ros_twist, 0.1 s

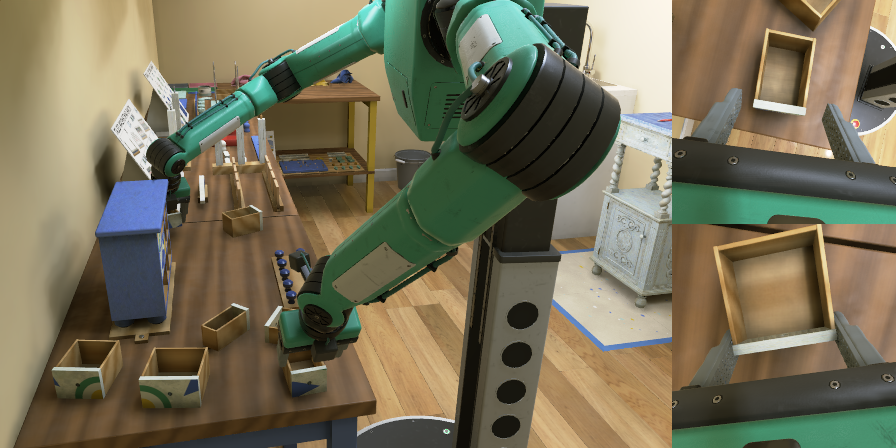R 674 -319 54, 20 -37 -91, -89 -46 0, 86. L 321 319 80, 12 -54 -84, -98 -22 0, 79. Base. Camera 343 1092 625, -7 -92 -39, -100 7 1

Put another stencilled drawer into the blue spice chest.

right_twist: {linear: {x: -0.114, y: 0.013, z: 0.093}, angular: {x: 0.00, y: -0.01, z: 0.26}}
right_gripper: {position: 0.076}
left_twist: {linear: {x: 0.000, y: 0.000, z: 0.000}, angular: {x: 0.00, y: 0.00, z: 0.00}}
left_gripper: {position: 0.079}
cmd_vel: {linear: {x: 0.000, y: 0.000}, angular: {z: 0.00}}
